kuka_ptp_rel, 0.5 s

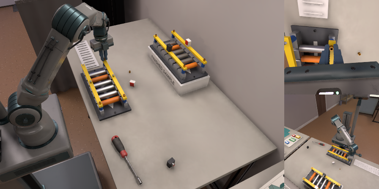R joints 3 36 55 103 -34 59 -36, 458 293 97, 0 0 -100, 98 18 0, 9. Torso joints 478. Base. Camera 235 -697 843, 29 63 -72, 91 -41 1

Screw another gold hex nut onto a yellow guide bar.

PTP_REL {A1 -10.27, A2 -5.60, A3 -15.71, A4 -0.31, A5 11.40, A6 -3.59, A7 53.52}
GRIP(0.2)
